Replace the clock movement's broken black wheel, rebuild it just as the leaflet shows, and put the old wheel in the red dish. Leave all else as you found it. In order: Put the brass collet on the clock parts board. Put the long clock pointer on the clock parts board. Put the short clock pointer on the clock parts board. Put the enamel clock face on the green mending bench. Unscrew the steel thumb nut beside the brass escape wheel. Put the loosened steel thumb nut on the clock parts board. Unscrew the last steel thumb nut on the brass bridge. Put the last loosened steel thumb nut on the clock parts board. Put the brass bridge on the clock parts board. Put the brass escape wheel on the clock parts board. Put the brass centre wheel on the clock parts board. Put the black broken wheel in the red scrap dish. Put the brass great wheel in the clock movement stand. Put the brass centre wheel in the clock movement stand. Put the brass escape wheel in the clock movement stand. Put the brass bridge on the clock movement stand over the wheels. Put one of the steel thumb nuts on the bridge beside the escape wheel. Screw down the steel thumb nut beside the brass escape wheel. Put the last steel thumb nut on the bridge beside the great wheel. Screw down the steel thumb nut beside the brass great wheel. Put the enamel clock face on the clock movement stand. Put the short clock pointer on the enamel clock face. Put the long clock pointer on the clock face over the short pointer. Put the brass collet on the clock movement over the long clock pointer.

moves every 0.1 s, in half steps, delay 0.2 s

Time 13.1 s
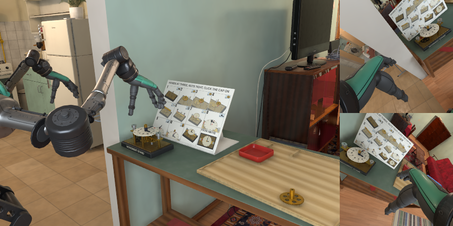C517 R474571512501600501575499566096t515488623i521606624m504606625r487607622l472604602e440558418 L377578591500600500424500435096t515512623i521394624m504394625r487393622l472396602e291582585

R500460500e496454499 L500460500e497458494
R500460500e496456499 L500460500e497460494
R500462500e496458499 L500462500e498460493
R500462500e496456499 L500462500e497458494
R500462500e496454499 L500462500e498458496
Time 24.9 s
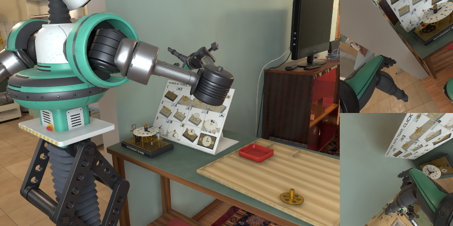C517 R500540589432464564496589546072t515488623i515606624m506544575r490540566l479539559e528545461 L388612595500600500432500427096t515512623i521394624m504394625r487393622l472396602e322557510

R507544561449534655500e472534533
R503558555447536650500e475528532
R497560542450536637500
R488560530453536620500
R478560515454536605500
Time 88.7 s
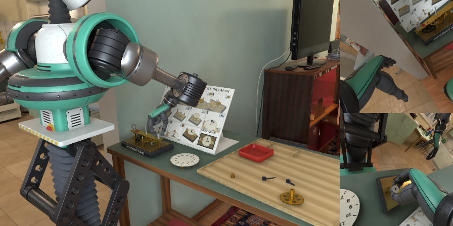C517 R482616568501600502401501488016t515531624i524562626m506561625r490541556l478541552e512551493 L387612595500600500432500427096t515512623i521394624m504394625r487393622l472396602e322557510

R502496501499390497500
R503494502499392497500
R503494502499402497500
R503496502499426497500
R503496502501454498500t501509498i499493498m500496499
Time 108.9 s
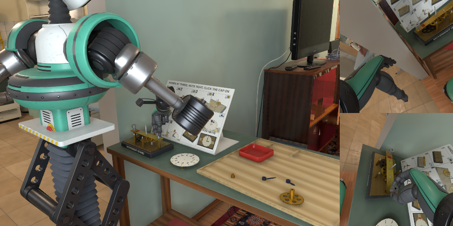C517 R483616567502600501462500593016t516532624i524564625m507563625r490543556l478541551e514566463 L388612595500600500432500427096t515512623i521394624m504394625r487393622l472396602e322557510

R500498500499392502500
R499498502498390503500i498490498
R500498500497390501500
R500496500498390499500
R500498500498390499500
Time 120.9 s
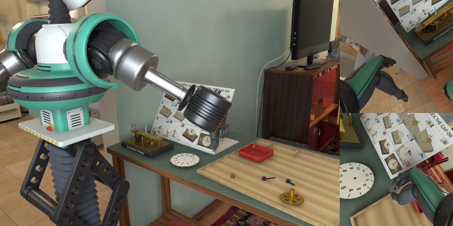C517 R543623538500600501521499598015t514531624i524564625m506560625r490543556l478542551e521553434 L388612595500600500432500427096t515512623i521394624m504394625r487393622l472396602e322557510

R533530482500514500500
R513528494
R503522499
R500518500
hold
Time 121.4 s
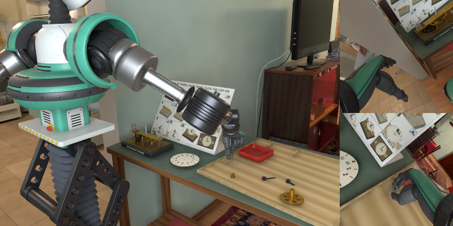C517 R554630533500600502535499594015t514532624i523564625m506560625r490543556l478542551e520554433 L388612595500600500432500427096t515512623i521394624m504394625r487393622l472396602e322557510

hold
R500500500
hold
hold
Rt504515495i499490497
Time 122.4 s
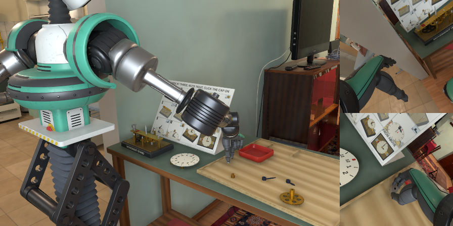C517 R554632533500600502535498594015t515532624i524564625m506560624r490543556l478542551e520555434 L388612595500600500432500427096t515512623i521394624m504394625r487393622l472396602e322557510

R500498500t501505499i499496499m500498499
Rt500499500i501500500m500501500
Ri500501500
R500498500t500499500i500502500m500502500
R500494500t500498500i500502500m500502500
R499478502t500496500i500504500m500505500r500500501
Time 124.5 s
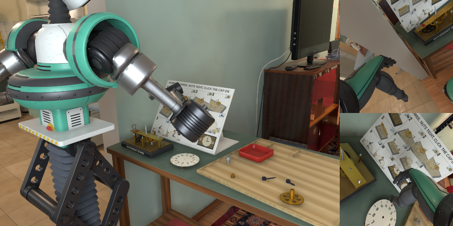C517 R505611563501600501540499592036t515522624i524572625m506573625r490540566l479539559e514567454 L388612595500600500432500427096t515512623i521394624m504394625r487393622l472396602e322557510

R413480556e461514577
R412480558501502498500e457510577
R410484557e452508576
R410488557500502500500e448502576
R412494558500504500500e442498573
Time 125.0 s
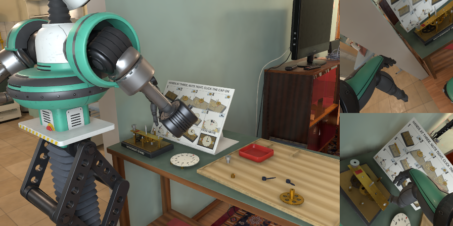C517 R481606579501600501543498590036t515522624i524572625m506573625r490540566l479539559e504572475 L388612595500600500432500427096t515512623i521394624m504394625r487393622l472396602e322557510

R412500558e438494568
R414506555502502501500e446482566
R421512550502502501500e465468565
R445520536e483466550
R470526520e493476528
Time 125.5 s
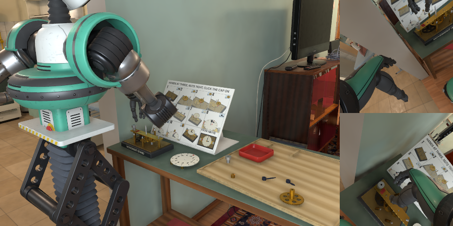C517 R457606594500600501545499589036t515522624i524572625m506573625r490540566l479539559e488570495 L387611595500600500432500427096t515512623i521394624m504394625r487393622l472396602e322557510

R489520507502502501500e502484513
R499512502e508490507
R503506499500500500500e510492503
Re510490503
hold
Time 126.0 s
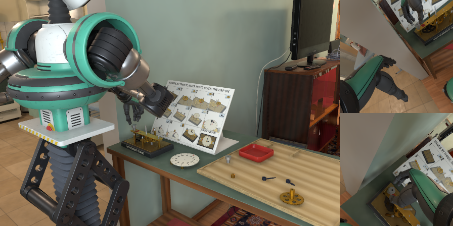C517 R451611599501600502546498589036t515522624i524572625m506573625r490540566l479539559e486564503 L388612595500600500432500427096t515512623i521394624m504394625r487393622l472396602e322557510

Re509490505
hold
hold
hold
R500510500e502498501
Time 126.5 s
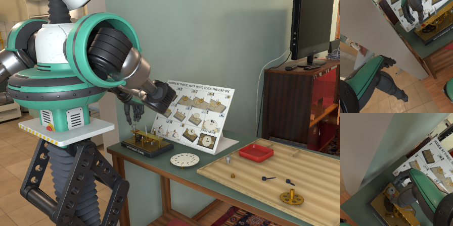C517 R451611599501600502546498589036t515522624i524572625m506573625r490540566l479539559e488561504 L388612595500600500432500427096t515512623i521394624m504394625r487393622l472396602e322557510

R501520498e503496502
R501522498e505494503
R500518500502500501500e503494502
Re502496501
R500502500
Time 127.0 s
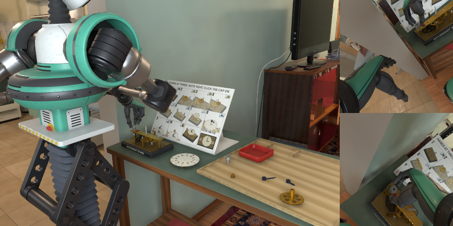C517 R451615598501600502546498589036t515522624i524572625m506573625r490540566l479539559e489560505 L388612595500600500432500427096t515512623i521394624m504394625r487393622l472396602e322557510

hold
Rt500502500i500497500m500498500
Rt500504500i500495500m500496500
Rt500504500m500496500
Rt500504500i500495500m500496500
Rt500503500i500495500m500496500
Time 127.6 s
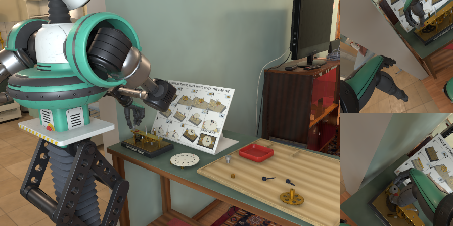C517 R451615599500600502546498589031t515524624i524570625m506571625r490540566l479539559e489560505 L388612595500600500432500427096t515512623i521394624m504394625r487393622l472396602e322557510

Rt500503500i500495500m500496500
Rt500503500i499500500m500496500
Rt499503500m500496500
Rt499504500m500496500
Rm500501500
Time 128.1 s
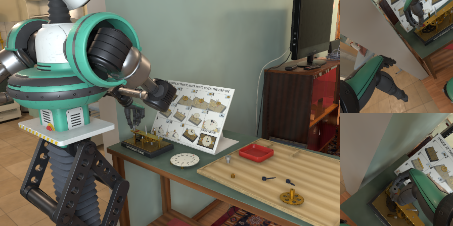C517 R451615599500600502546498589021t516529624i524565626m506565625r490540566l479539559e489560505 L388612595500600500432500427096t515512623i521394624m504394625r487393622l472396602e322557510

Rt500504499i500497499m500498499
Rt502514496i499491498m500492497r500500498l500500498
Rt503522492i499487496m499487495r500500497
Rt502517494i499490497m499490496r500500497l501500497
R500500500500498500500t502518494i499490497m499490496r500500497
R500498500500484500500r500500497l501501498
R500498500500470500500r500500497l500500498
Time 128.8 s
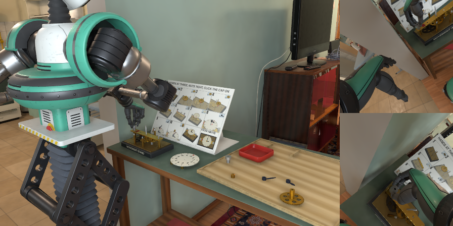C517 R451616599500600502545498589016t515532624i524564625m506562625r490540563l479539557e489560505 L388612595500600500432500427096t515512623i521394624m504394625r487393622l472396602e322557510

R500500500500464500500r500500497l500500498
R500500500500464500500
R500500500500464500500r500501497l500501498
R500500500500464500500
R500498500500464500500
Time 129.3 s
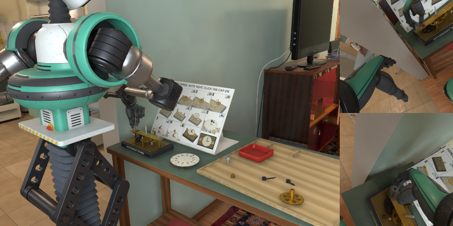C517 R451615599500600502519498598015t516532624i524563625m505561625r490540559l479540554e494559503 L388611595500600500432500427096t515512623i521394624m504394625r487393622l472396602e322557510

R500500500500462500500t500518494r499501499l500501498e521482500
R498500499500462500500
R498500499498464499500
R498500499497464501500r500502499
R498500499499464502500t500521492i498490497m501490496
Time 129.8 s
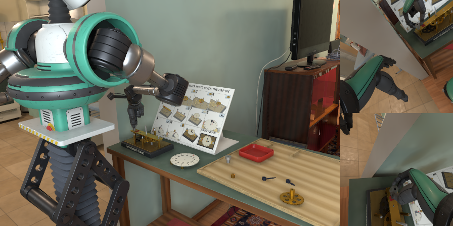C517 R451615599501600502484498599015t516532624i524563625m505562625r490542557l478541551e500555502 L388612595500600500432500427096t515512623i521394624m504394625r487393622l472396602e322557510

R498500499500462500500t500518493i498491497m501491496
R498500499500466500500t501520493
R498500499500478500500t501518494
Rt501520493m500490496
Rt502522492i498490497m500489496
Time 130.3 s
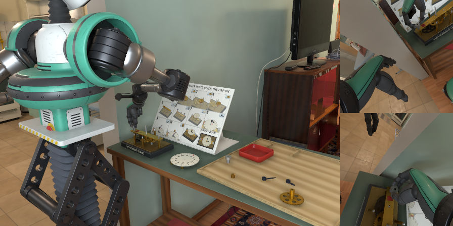C517 R451615599501600502453498588015t515532624i524562625m506562625r490543556l478541551e501551503 L388612595500600500432500427096t515512623i521394624m504394625r487393622l472396602e322557510

Rt503525490i497488496m500488495
R498500499499498502500
R498500499499484502500t502522492i498490497m500489496
R498502499498464499500t502520493m500490496
R498502499498444499500t502519493i498491497m500491496
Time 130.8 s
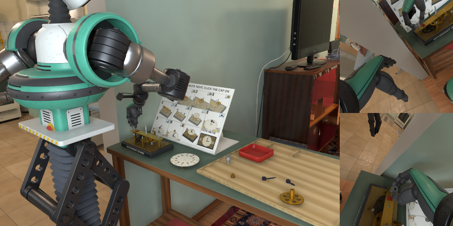C517 R451615599500600502449498586015t515532624i524563625m506562625r490543556l478541551e502551503 L388612595500600500432500427096t515512623i521394624m504394625r487393622l472396602e322557510

R499502497498430499500t502518494
R498502499500432500500t502517494
R498502499500442500500i498492498
R499502497500462500500m501492497
R498502496498484499500t501517495
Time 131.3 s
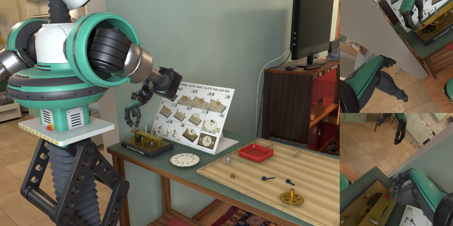C517 R451616599500600502412499548015t515532624i524562625m505562625r490543556l478541551e495550509 L388612595500600500432500427096t515512623i521394624m504394625r487393622l472396602e322557510

R498502496498496499500
hold
R499502497
hold
hold
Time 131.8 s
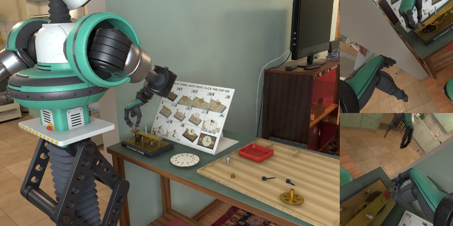C517 R451616599500600502407499537016t515531624i523562625m506562625r490543556l478541551e490549512 L388612595500600500432500427096t515512623i521394624m504394625r487393622l472396602e322557510

R499502497498502499500t501509498i499497499m500496499
R499502497498506499500t500501500i500499500m500499500
R499502497501514498500t500499500i500501500m500501500
R501504498501526498500t500499500i500502500m500502500e530504483
R504504498498548499500t501499500i500503500m500503500
R505504498500566500500t501498500i500503500m500503500
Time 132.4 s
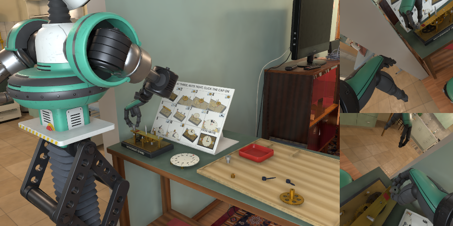C517 R451616599500600502410499544019t514529625i523563625m506563625r490543556l478541551e491550511 L387612595500600500432500427096t515512623i521394624m504394625r487393622l472396602e322557510

R504500500502574501500t501493500i500507500m500508500r500498503l500500502
R500498500502574501500r500497504l500499503
R497498498502574501500r500498507l501498506
R496500500502574501500m500501500l500499504
R497500501500576500500r500500504
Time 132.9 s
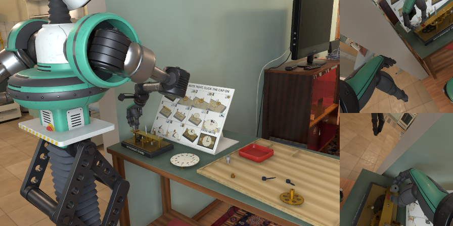C517 R452616598501600502453499588034t515522625i523571625m506572625r490541559l478541553e502550504 L388611595500600500432500427096t515512623i521394624m504394625r487393622l472396602e322557510

R499498502500576500500t500505500i500497500m500497500r500500503l500499503
R500498500502576501500t500506500i500495500m500495500l501499503e466522508
R500498500502576501500i500495500m500495500
R500498500500574500500t500505500i500495500m500495500r500500501
R498500499498572499500t500505500i500495500m500495500
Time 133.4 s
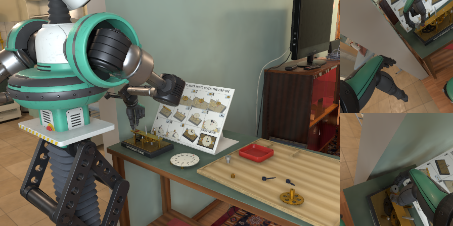C517 R451616598500600502521498598027t515526625i523568625m506569625r490540565l479539559e497555503 L388611595500600500432500427096t515512623i521394624m504394625r487393622l472396602e322557510

R498500499498558499500i500495500m500495500
R498500499499538497500t500499500i501500500m500495500
R500500500499502497500t501504499i500498499m500499499
R501502498498466499500t502511497i499495498m500496498r500500498l500501499e532492493
R501502498497432501500t502517495i499492498m500494497r500500497l501500497
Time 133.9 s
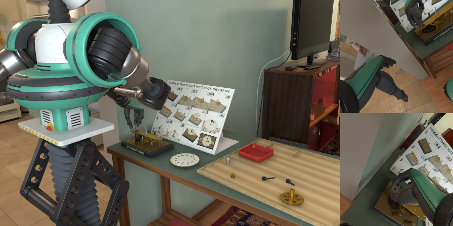C517 R451616599501600502564498577020t514529625i524564626m506563626r490540566l479539559e485559508 L387612595500600500432500427096t515512623i521394624m504394625r487393622l472396602e322557510

R501502498497408501500t501513496i499494498m500495498r500500497l501500497
R503500499498396499500t501513496i499493498m500495498r500500497l501500497e566468480
R501502498498396499500t501515496i498491498m500494498r500500497
R501502498499406502500t501516495i498490497m500493497r500500497l500500498
R503502499499418502500r500500497l500500498
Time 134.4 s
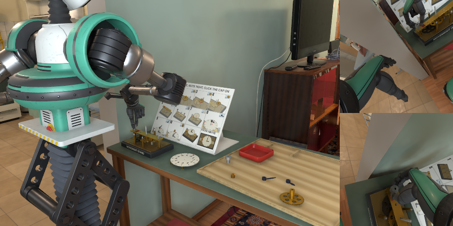C517 R451616598501600501495499600016t515532624i524564625m506563625r490540562l479539556e498555504 L388611595500600500432500427096t515512623i521394624m504394625r487393622l472396602e322557510

R503502499499424502500l500500498e499474518
R503502499499428502500r500501497l500501498
R502502501500428500500
R501502498500430500500
R501500498499440502500t500516495r499501499l500501499e453494533
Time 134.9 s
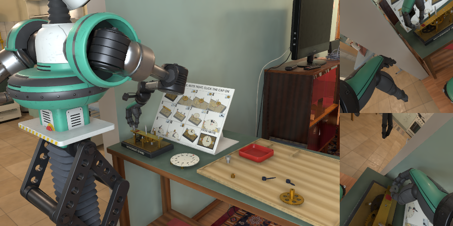C517 R452616599501600502429499570016t515532624i524564625m506562625r490541558l479540553e501547506 L387612595500600500432500427096t515512623i521394624m504394625r487393622l472396602e322557510

R500500500497458501500t500509497i499494498m500496498r500501499
Rt501501500i500499500m500499500r500499500l500500501
R501500498500502500500t501499500i500501500m500501500r500499501l500499501
R501500498500516500500t500499500i500502500m500502500
R501502498500532500500t500499500i500502500m500502500
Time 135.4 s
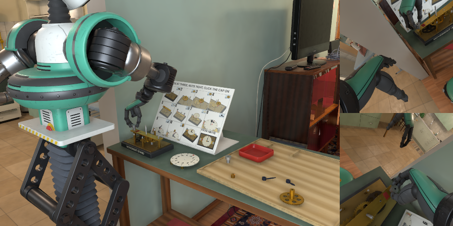C517 R451616599500600502408500539018t515531624i524564625m506563625r490541557l478541552e491547513 L387612595500600500432500427096t515512623i521394624m504394625r487393622l472396602e322557510

R501502498500554500500t500498500i500502500m500502500
R501500498500568500500t500492500i500507500m500507500r500500502l501500502
R498498499502570501500i500506500m500508500r500500504l501498503e539490481
R497498498502570501500i500503500m500506500l501499505e520512477
R497500498501572503500m500501500r500500502e505530480
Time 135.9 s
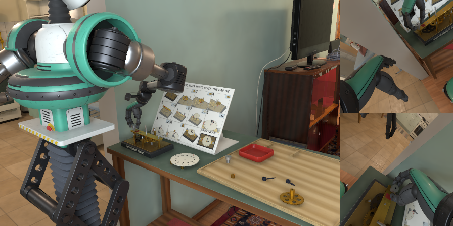C517 R452616599501600501433500574029t515525624i524570625m506569625r490540559l478540554e500546508 L388612595500600500432500427096t515512623i521394624m504394625r487393622l472396602e322557510

R497498501502576501500r500500502l500501503
R499500502500576500500r500500502l500500502
R499496502502576501500t500505500i500496500m500497500r500500504l500500502
R499498502503576499500i500495500m500496500
R499498502501576498500i500495500m500496500
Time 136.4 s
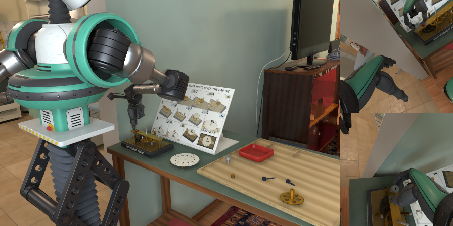C517 R451616598500600501495499600035t515522624i524572625m506572625r490540564l479539559e501552503 L388612595500600500432500427096t515512623i521394624m504394625r487393622l472396602e322557510

R500498500498576499500t500504500i500495500m500496500e443516523
R498500499498570499500t500504500i500495500m500496500
R498500499500554500500t500504500i500495500m500496500
R501500498498536499500t500499500i500495500m500495500
R501502498498518499500i500500499m500495500
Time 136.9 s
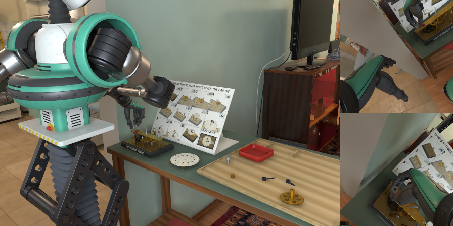C517 R451616599500600503558498582021t515529624i524564626m506565625r490540566l479539560e488558507 L387612595500600500432500427096t515512623i521394624m504394625r487393622l472396602e322557510

Rt500503499i499498499m500500499
Rt501510498i499495499m500497499r500500498l500500499
Rt502516496i499492498m500494497r500500497l501500497
Ri499491497r500500497
Rt501514496i498490497m499492497r500500497l501501497
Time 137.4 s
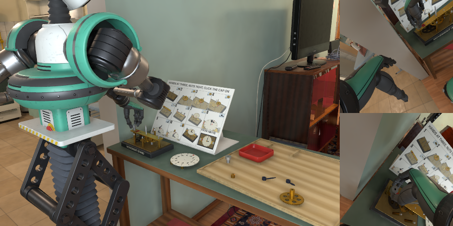C517 R451616599500600502567498574018t515530624i524562626m506563625r490540565l478539559e484559509 L388612595500600500432500427096t515512623i521394624m504394625r487393622l472396602e322557510

R501500498500486500500t501516495r500500497l501500497
R499500497498466499500i498490497r500500497l500500498
R499502497498440499500r500500497l500500498e554488482
R501504498498414499500r500500497l500500498
R501504498497398501500
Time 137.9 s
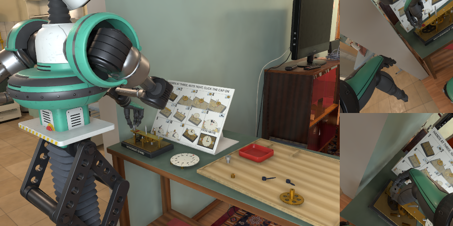C517 R451616599501600502553498585016t515531624i524562626m506563625r490540560l479539555e487558507 L387612595500600500432500427096t515512623i521394624m504394625r487393622l472396602e322557510

R502504497497394501500r500501498l500501498e559462485
R502504497499402502500
R504502498499416502500
R504502498499424502500t500515496r499501499l500501499e504472514
R504502500500426500500
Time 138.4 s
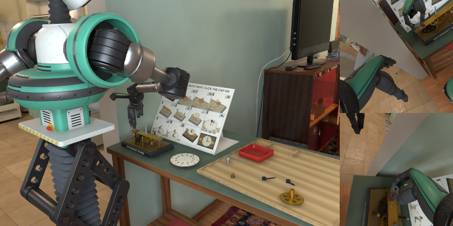C517 R451616599501600501467499594016t515531624i524561625m505563625r491541557l479540552e502550504 L388612595500600500432500427096t515512623i521394624m504394625r487393622l472396602e322557510

R504502500500426500500
R504502500499428502500r500502499
R504502500499438502500e455498530
R504502500500450500500t500512497i498492498m500494498r500501500
Rt500504499i499497499m500498499r500499500
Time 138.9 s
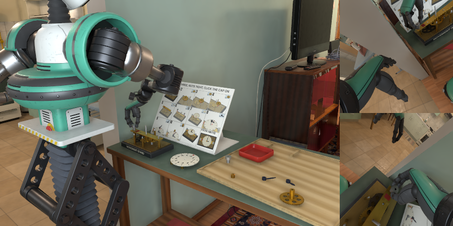C517 R451616599500600502415499553016t515531624i524561625m506563625r490543556l478541551e497548509 L387612595500600500432500427096t515512623i521394624m504394625r487393622l472396602e322557510

R503502499500496500500t500499500i500501500m500501500
R503502499500512500500t500499500i500501500r500499500
R503502499500526500500t500498500i500502500m500502500
R502502501500548500500t500498500i500502500m500502500
R502500501500566500500t500495500i500507500m500505500r500499502l500499501e550484477
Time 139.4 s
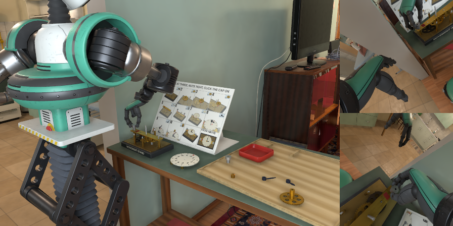C517 R451616599501600502410500544019t515530624i524563626m506565625r490542556l478541551e493547512 L387612595500600500432500427096t515512623i521394624m504394625r487393622l472396602e322557510

R499500497500570500500t500493500i499509499m500507500l501498503e541484480
R498500496501570503500i499508499m501505500r500499505l501498505e524506477
R497498498501572503500i500502500e508526477
R497500501502574501500
R497500501501576498500i500498500r500500502l500500502
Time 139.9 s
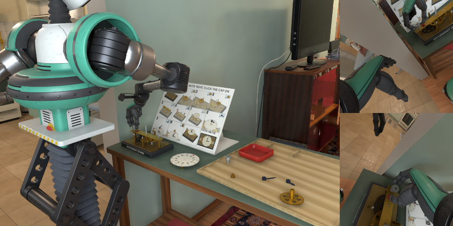C517 R452616598500600501451499587035t515522624i524574625m506572625r490540560l479539555e503546506 L388611595500600500432500427096t515512623i521394624m504394625r487393622l472396602e322557510

R499498502501576498500t500503500i500498500m500498500r500500505l500500504
R499498502502576501500t500506500i500494500m500495500l500500503
R497500501502576501500i500495500m500495500
R498500499500576500500t500505500i500494500m500495500
R498500499498574499500t500504500i500494500m500495500e442512525
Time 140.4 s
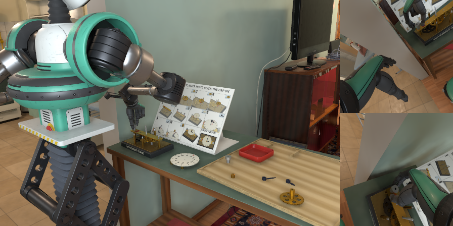C517 R451616599499600502519498598028t515526624i524569626m507569625r490540566l479539559e498554504 L388612595500600500432500427096t515512623i521394624m504394625r487393622l472396602e322557510

R498500499499560497500t500504500i500495500m500495500
R498500499499540497500t500504500m500499500
R499500497498504499500t500501499m500498499
R502502497498470499500t501507498i499496499m499495498r500500499l500500499
R504502498498436499500t502512496i498493498m499491497r500500497l501500497e555486480
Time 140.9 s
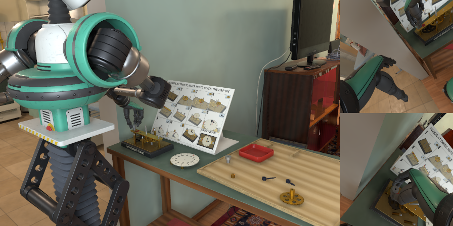C517 R450616599500600503564498577019t515530625i524563626m507566626r490540566l479539559e485558509 L387612595500600500432500427096t515512623i521394624m504394625r487393622l472396602e322557510

R503502499498408499500t501516495i498490497m499490496
R503502499498396499500r500500497l501501497
R502502497497396501500t499516495m500492497r500500497l501500497
R504500498497406501500r500500497l500500498e537456503
R503500499497418501500t499515495r500500497l500500498
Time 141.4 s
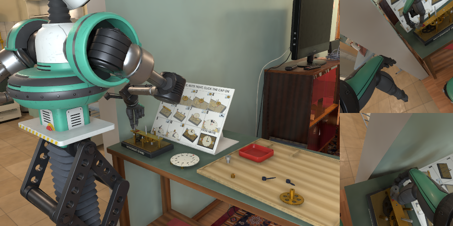C517 R451616599501600502497498600015t517532624i524562626m505563625r490540563l479539556e498554504 L388611595500600500432500427096t515512623i521394624m504394625r487393622l472396602e322557510

R504500500500424500500
R504500500500428500500t498515495r500501497l500501498
R504500500499430502500
R503500502499430502500
R503500502500438500500r499501498l500501499e454494532
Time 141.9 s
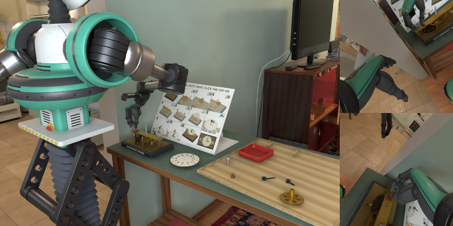C517 R451616599501600502430500572015t516532624i524562626m506564625r490541558l479540553e501547506 L387612595500600500432500427096t515512623i521394624m504394625r487393622l472396602e322557510

R503498502500452500500
R502498501500474500500
Rt498515495r500502499l500501499
R502500501499498502500
hold
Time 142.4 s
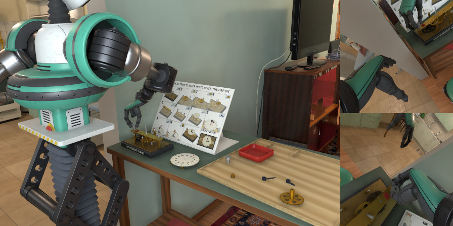C517 R451616599501600502407500538016t516532624i524562626m506564625r490542556l478541551e491547512 L387612595500600500432500427096t515512623i521394624m504394625r487393622l472396602e322557510

hold
R502498501500502500500t498511497i499494498m500494498
R502498501500506500500t499503499i500498499m500498499
R502500501500514500500t500499500i500501500m500501500
R502500501500526500500t500499500i500501500m500501500
